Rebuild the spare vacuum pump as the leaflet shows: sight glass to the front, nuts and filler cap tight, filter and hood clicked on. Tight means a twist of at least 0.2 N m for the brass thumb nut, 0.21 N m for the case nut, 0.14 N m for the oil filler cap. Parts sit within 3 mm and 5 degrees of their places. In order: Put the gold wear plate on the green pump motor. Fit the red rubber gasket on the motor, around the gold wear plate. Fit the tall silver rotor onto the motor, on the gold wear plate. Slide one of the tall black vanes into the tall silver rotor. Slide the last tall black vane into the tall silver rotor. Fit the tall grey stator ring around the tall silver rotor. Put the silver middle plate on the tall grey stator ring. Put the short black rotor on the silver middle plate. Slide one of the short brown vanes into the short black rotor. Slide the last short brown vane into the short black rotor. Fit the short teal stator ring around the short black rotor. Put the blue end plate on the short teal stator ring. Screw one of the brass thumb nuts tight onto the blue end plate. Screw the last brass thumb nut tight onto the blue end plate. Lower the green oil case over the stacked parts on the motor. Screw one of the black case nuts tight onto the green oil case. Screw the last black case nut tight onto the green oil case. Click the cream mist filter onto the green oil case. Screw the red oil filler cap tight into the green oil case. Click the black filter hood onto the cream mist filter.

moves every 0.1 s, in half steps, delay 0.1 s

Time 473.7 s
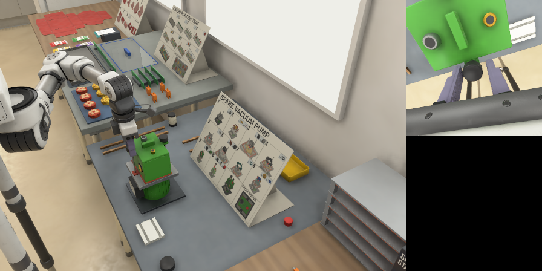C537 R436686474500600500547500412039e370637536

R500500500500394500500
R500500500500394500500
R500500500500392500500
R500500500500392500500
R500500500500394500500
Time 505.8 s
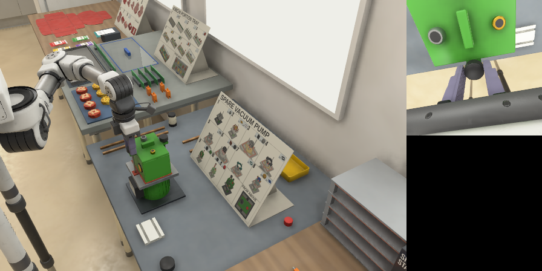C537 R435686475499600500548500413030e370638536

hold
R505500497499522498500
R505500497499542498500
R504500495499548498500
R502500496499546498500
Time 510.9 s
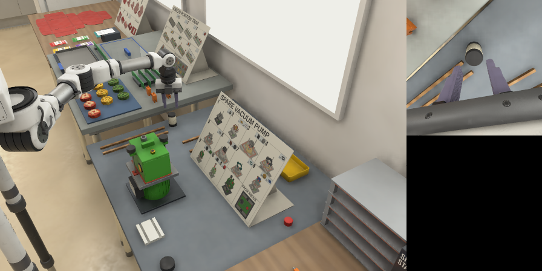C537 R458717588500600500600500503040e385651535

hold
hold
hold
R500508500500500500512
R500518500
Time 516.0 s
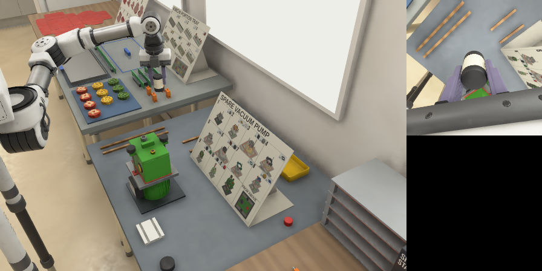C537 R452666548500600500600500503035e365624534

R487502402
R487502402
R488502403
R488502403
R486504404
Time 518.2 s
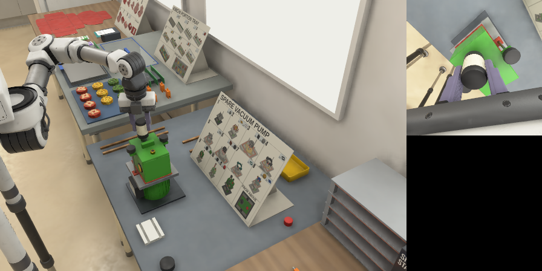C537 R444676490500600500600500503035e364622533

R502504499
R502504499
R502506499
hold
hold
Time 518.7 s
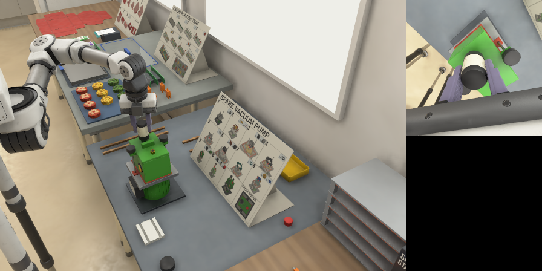C537 R444678490500600500600500503035e365623533

hold
R498500501
R498502501
R498502501
R498504501
R500504500
R500504500
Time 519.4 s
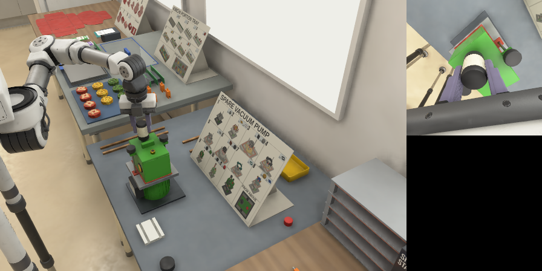C537 R444678490500600500600500503035e364623533

R500506500
R500506500
R500506500
R499506498
R499506498
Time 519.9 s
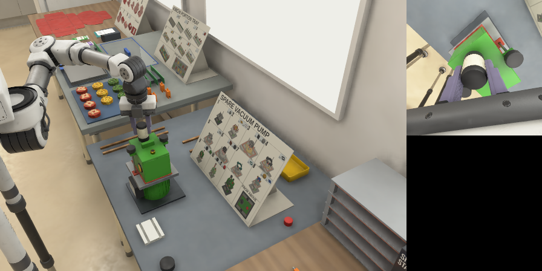C537 R444679490500600500600500503035e364624533

R500504500
hold
hold
R501504502
R501506502
hold
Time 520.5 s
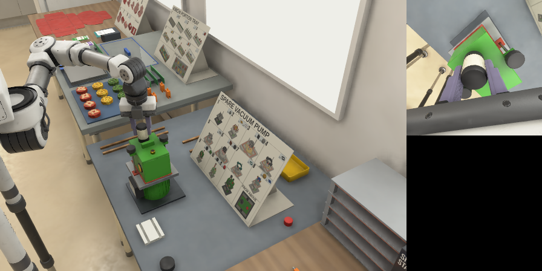C537 R444680490500600500600500503035e364624534

R500506500
hold
R500508500
hold
R500510500
hold
hold
R500508500
R503506500
R503502500
R500500500
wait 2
R500498500500500500509
hold
R500496500
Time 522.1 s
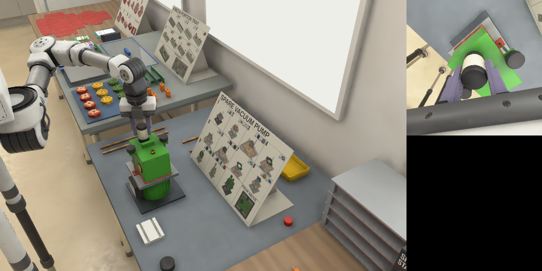C537 R444680490500600500600500503035e364624534

R501494502
R501492502
hold
R500492500
R500492500
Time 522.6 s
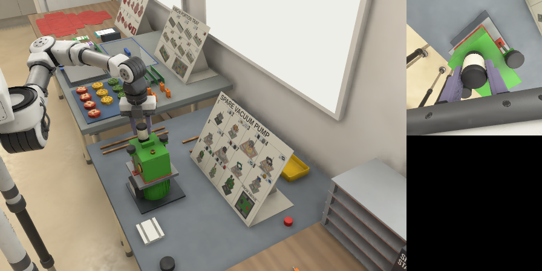C537 R444680490500600500600500503036e364624534

hold
hold
R502496499500500500514
R502496499500500500510
hold
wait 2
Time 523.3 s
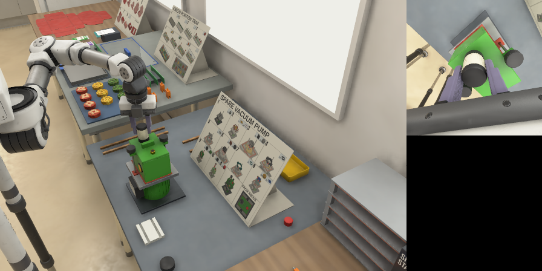C537 R444679490500600500600500503041e364624533

hold
R498502501
hold
hold
hold
R500484500
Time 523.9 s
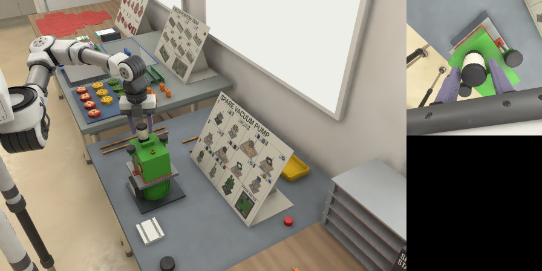C537 R444679490500600500600500503046e364624533

R500466500
R500442500
R504428499
R527430490
R552446480503502500500
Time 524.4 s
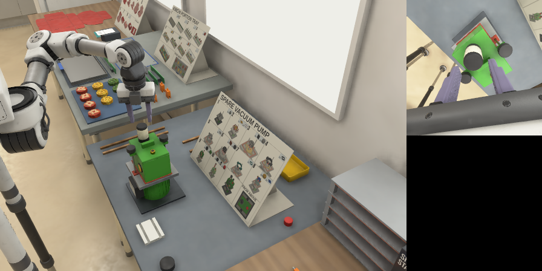C537 R445665490500600500600500503046e364618532

R573476475506502501500
R585502471506500501500
R590512471507500500500
R591512472509502499500
R591512472509502499500
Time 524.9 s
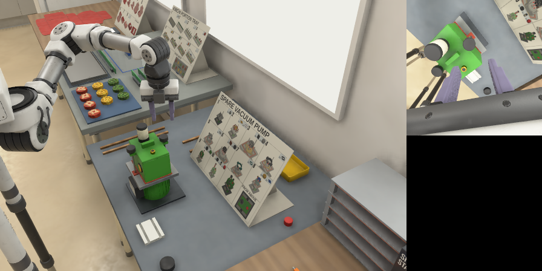C537 R466662483499600505600501502046e387611529

R591514470509502499500
R588514469509502499500
R588512472510502497500
R589510473512502499500
R592510474510502500500
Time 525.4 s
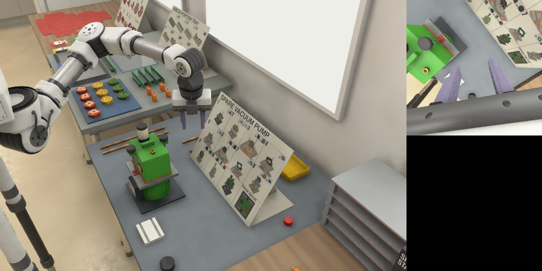C537 R490665475499599514600500501046e413609519

R594510473509502499500
R591510470510502497500
R590512471510502497500
R588516472509502499500
R586516473506502498500
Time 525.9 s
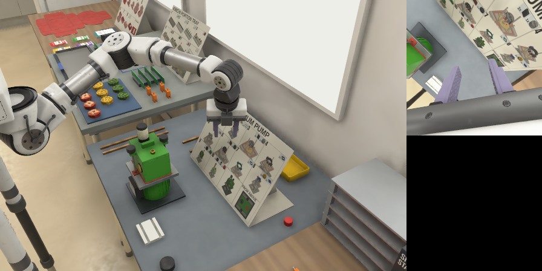C537 R514667467500597522600501499046e435611502

R580512475506502498500
R562508480
R541506488
R520504498502500499500
R507502500
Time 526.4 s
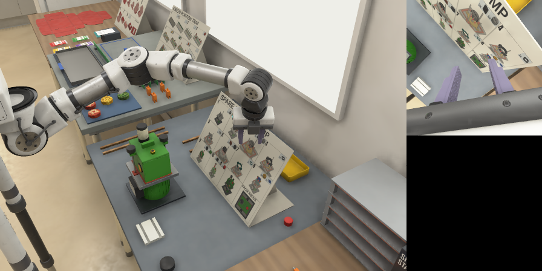C537 R531670461500597525600501498046e449616486

hold
hold
B500499500
B501494500
B503487500
B504479500
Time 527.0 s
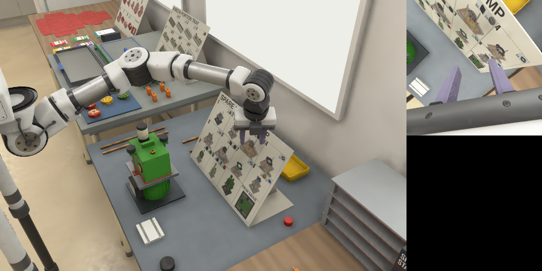C537 R532670461500597526600500498046e450616484

B505473499
B506468499
B507465500
B508462500
B508460500
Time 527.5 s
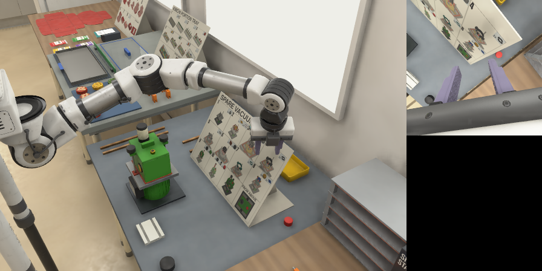C537 R543670447500597526600500498046e460616473

B508460499
B507461499
B507463500
B506467500
B505472500
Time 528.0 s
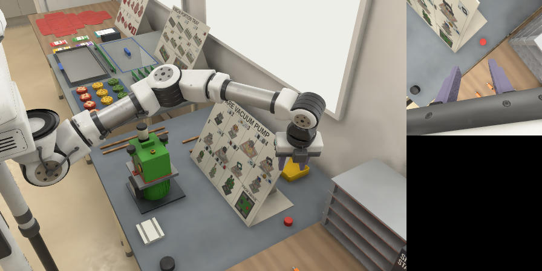C537 R556670430500597526600500498046e474616455

B504477500
B504483500
B502490499
hold
hold
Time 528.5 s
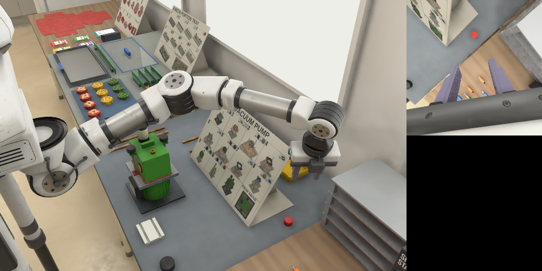C537 R563670422500597526600500498046e481616446

hold
hold
hold
hold
hold
R501512504500500500494
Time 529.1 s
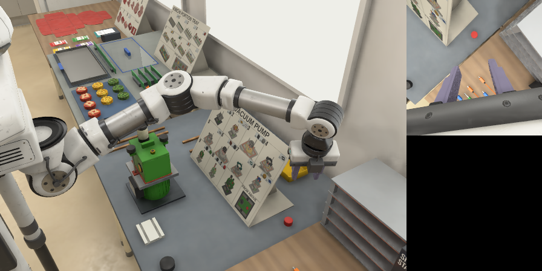C537 R562670422500597526600500498046e481616446

R501528509
R500552514
R499568520500500500504
R501576522
R501576519
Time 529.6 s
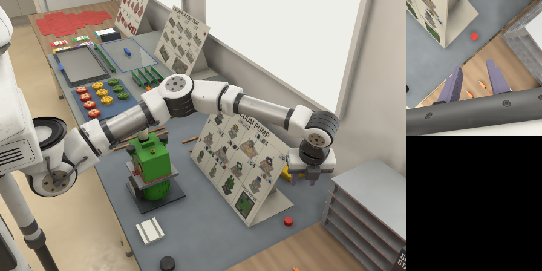C537 R562680425500597526600500498040e481621449

R500574517
R499572520
R501570522
R499572523
R501572522
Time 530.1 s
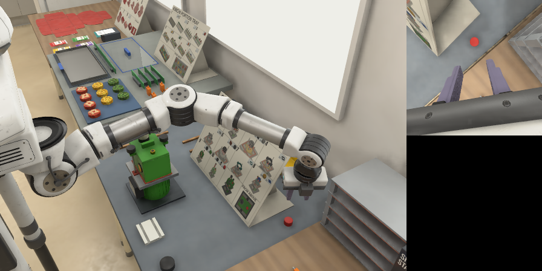C537 R563700431500597526600500498040e481631453

R501574522
R501572522
R502568520
R504556517
R503540510
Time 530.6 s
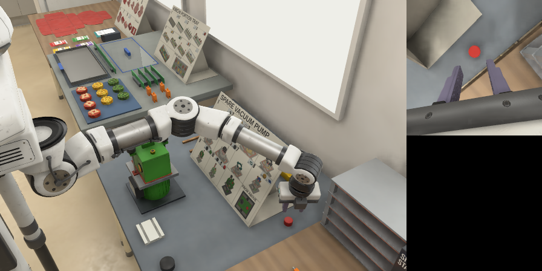C537 R563720437500597526600500498040e481641454

R501520504
hold
hold
R500514503
R497528507
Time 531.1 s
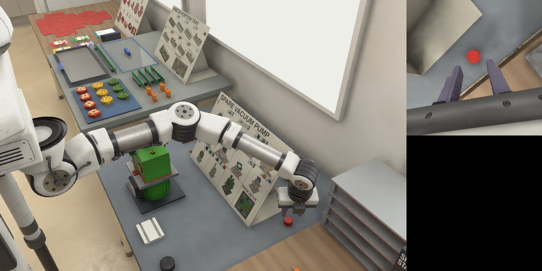C537 R563725438500597526600500498040e482644453

R497540510
R498544511
R499540508
R500530507
R499522506
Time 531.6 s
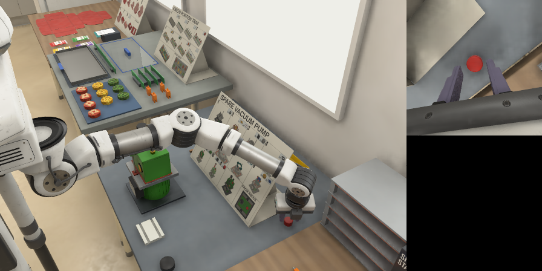C537 R563735440500597526600500498040e481649453

R501516504
R501512504
R500510503
R498506501
R500504500
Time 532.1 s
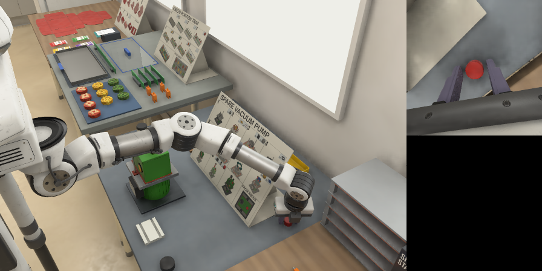C537 R563739442500597526600500498040e481652453

hold
R500500500
R500498500500500500460
hold
R500500500
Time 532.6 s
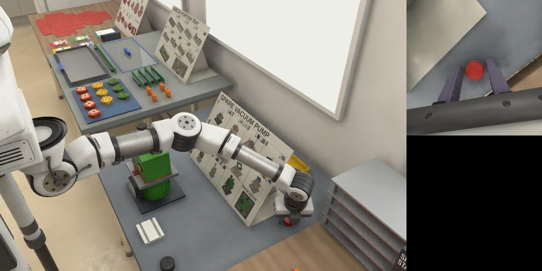C537 R563739442500597526600500498040e482652452

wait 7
R500502500
hold
hold
R499486496
R497468490
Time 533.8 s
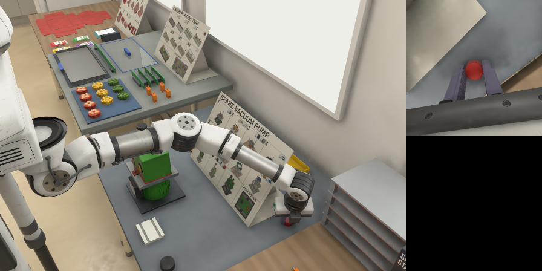C537 R563739442500597526600500498027e482652452

R498440484
R499420478
R501408474
R501406474500496500500
R499404474500484500500
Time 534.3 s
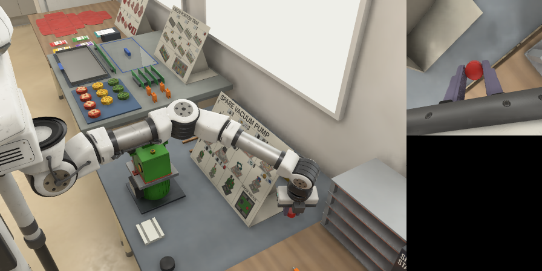C537 R563720436501597526600500498027e481642454

R496406473500472500500
R497412475500466500500
R495416479500462500500
R487416485500462500500
R474416491498464501500
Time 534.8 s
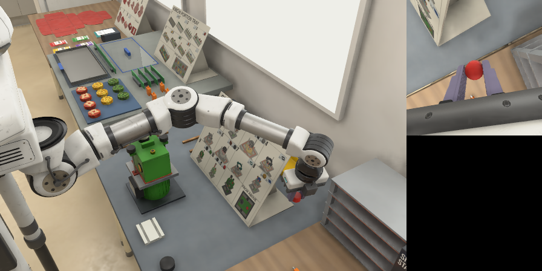C537 R561696430494597525596499526027e482630451

R454424501498464501500
R439438511501464502500
R438458520501464502500
R442474522498462501500
R445486522498462501500
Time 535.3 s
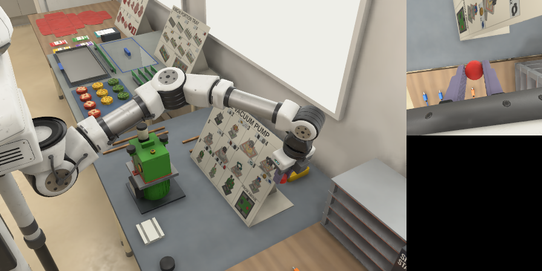C537 R548679432486597522582499557027e476619457

R449490522500462500500
R452492519500462500500
R456494517498460501500
R457494516500460503500
R457492516501462502500
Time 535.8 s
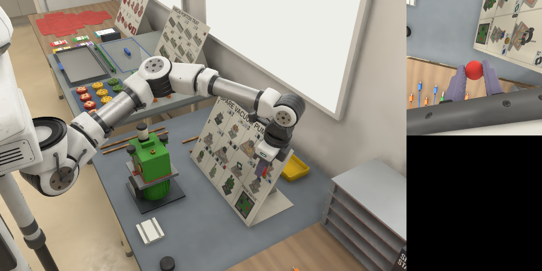C537 R535677437479597514556500583027e466615467

R459490515500462500500
R460490516498462501500
R458492517498462501500
R457492518500462500500
R452490519500462500500
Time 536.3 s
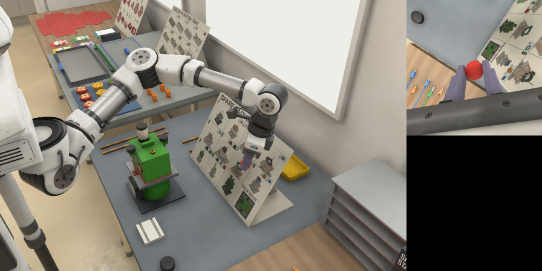C537 R523674441475597506523500597027e456612474

R454490518500464500500
R471494511498478501500
hold
hold
hold
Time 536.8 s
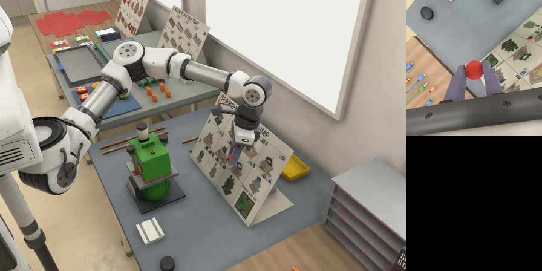C537 R516673444474597500503500600027e447609479

R472496512502484499500
R444494525502468499500e438490530
R427492532500462500500e421512544
R426494533498462501500
R432498529498460501500
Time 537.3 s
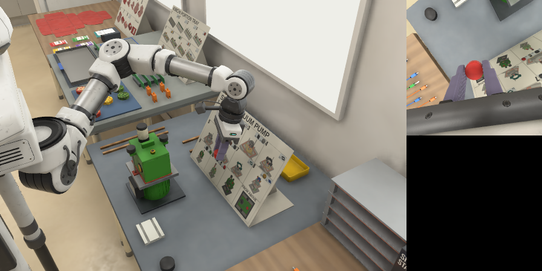C537 R504671450476597495480500598027e436609484

R442498522498460501500
R450496519500462500500e436504516
R453498521500462500500e439526521
R457500518498462501500
R458500517498462501500
